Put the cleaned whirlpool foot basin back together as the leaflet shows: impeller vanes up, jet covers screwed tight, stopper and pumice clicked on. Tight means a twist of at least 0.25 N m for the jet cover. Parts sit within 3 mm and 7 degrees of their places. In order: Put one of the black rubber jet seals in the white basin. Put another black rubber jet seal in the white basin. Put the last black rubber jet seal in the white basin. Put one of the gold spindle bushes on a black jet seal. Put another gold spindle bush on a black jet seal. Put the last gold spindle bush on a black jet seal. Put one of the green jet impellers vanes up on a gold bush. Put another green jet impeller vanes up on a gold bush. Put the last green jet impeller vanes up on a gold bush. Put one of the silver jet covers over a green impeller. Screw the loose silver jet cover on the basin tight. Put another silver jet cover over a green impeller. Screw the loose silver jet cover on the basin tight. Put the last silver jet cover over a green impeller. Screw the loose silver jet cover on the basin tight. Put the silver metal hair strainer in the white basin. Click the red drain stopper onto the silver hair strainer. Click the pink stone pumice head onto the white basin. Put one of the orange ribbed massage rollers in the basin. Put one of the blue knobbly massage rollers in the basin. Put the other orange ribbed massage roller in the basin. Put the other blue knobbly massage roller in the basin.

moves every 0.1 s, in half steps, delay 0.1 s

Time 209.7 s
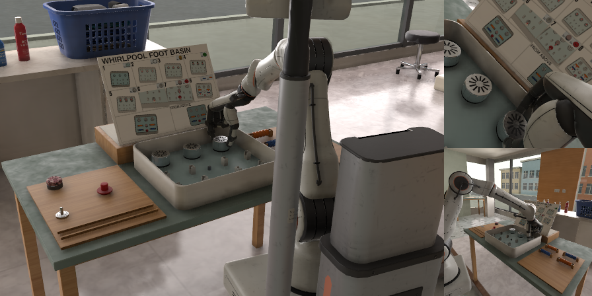C525 R503676650497600501428498570030t522531676i521602678m509562594r486558584l470558576e551575535

R500496498502540500500t501521496i502480496
R500496498502534498500m500502498r500502498l500501498
R500498498502532498500l500501499
R500498498502532498500t501520496i502481496r500502499
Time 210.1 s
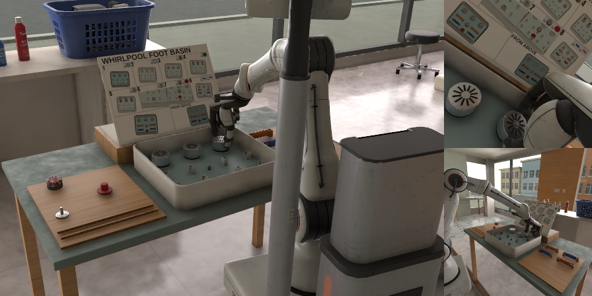C525 R503676649498600502457497590031t522531677i521603678m509564590r486560580l469559572e549573529

R500498498502534500500
R500498498502534500500
R500498498500536498500t501519496i502482496
R500498500500538498500
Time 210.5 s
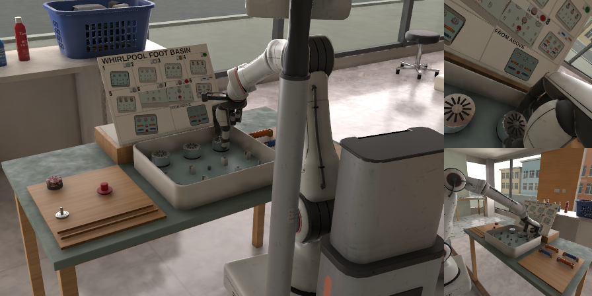C525 R503676649498600503478497597031t521531677i521603678m509564589r486561579l469560572e548573527

R502498500502536498500
R502496500502538498500t502519496
R502498500500542498500t502520496
R502498500500558498500i502481496
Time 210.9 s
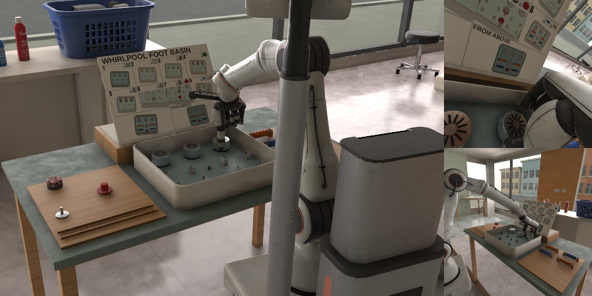C525 R503676649499600503506497600031t521531677i521603678m509564589r486561579l469560572e546573527

R502498500500578498500
R500498500500588498500
R500498500500590498500
R502498500500586498500
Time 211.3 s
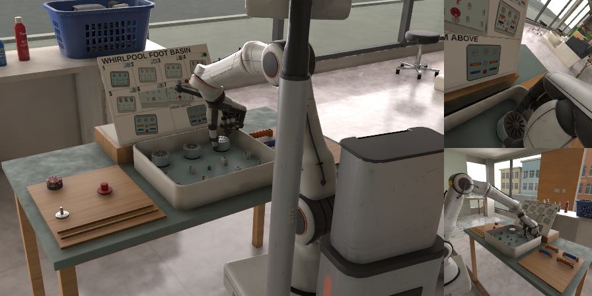C525 R502676649500600503557497582032t521530677i521602678m509564589r486561579l469560572e537577534

R502498500498586498500t502520496i502483497
R502498500496584498500
R502498500496578498500
R502496500498574498500
